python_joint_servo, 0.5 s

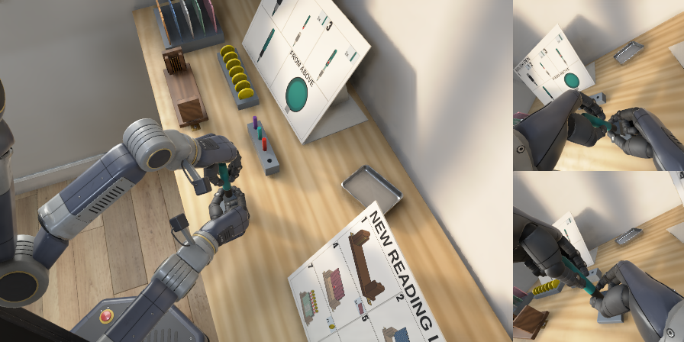R joints -32 17 -28 57 31 2 55, 402 270 848, -7 94 -35, 100 7 0, 3, tips 15 34 124, 16 60 126, 6 45 63, -10 43 56, -22 42 51. L joints 92 -28 -71 118 -30 -70 4, 402 272 903, 0 -1 -100, -81 -59 1, 9, tips 15 -35 124, 23 -58 124, 6 -61 125, -10 -43 56, -22 -42 51. Torso joints 650. Base. Camera 484 -205 1666, -1 54 -84, 100 -7 -6
right.servo_j([-0.555, 0.289, -0.487, 1.002, 0.539, 0.032, 0.959])
right.gripper.move(0.003)
right.move_thumb(0.015, 0.034, 0.124)
right.move_index(0.016, 0.060, 0.126)
right.move_middle(0.006, 0.045, 0.063)
right.move_ring(-0.010, 0.043, 0.056)
right.move_little(-0.022, 0.042, 0.051)
left.servo_j([1.598, -0.491, -1.233, 2.068, -0.523, -1.220, 0.077])
left.gripper.move(0.009)
left.move_thumb(0.015, -0.035, 0.124)
left.move_index(0.023, -0.058, 0.124)
left.move_middle(0.006, -0.061, 0.125)
left.move_ring(-0.010, -0.043, 0.056)
left.move_little(-0.022, -0.042, 0.051)
torso.move(0.650)
base.move(0.000, 0.000, 0.000)

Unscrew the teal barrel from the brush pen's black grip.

right.servo_j([-0.550, 0.285, -0.487, 1.009, 0.538, 0.029, 0.959])
right.gripper.move(0.000)
right.move_thumb(0.020, 0.064, 0.111)
right.move_index(0.022, 0.029, 0.111)
right.move_ring(-0.010, 0.043, 0.055)
right.move_little(-0.021, 0.041, 0.051)
left.servo_j([1.747, -0.693, -1.410, 1.936, -1.067, -1.216, 0.632])
left.gripper.move(0.012)
left.move_thumb(0.015, -0.033, 0.124)
left.move_index(0.024, -0.060, 0.124)
left.move_middle(0.006, -0.063, 0.125)
left.move_ring(-0.011, -0.043, 0.055)
left.move_little(-0.021, -0.042, 0.051)
